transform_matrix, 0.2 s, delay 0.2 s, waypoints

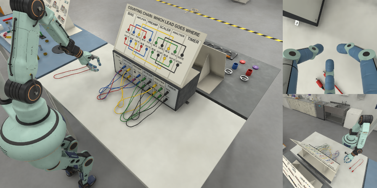R 452 83 92, 52 -28 -81, -78 21 -58, 30, tips 0 -23 147, 20 12 147, -20 11 147. Base. Camera -142 -852 925, 52 46 -72, 66 -75 0
matrix: -0.336 -0.785 0.521 0.452 -0.936 0.214 -0.280 0.083 0.109 -0.582 -0.806 0.092; gripper: 0.030; thumb: 0.000 -0.023 0.147; index: 0.020 0.012 0.147; middle: -0.020 0.011 0.147
base: 0.000 0.000 0.000

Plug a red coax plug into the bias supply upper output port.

matrix: -0.388 -0.604 0.696 0.423 -0.921 0.222 -0.321 0.191 0.039 -0.765 -0.643 0.062; middle: -0.021 0.011 0.147
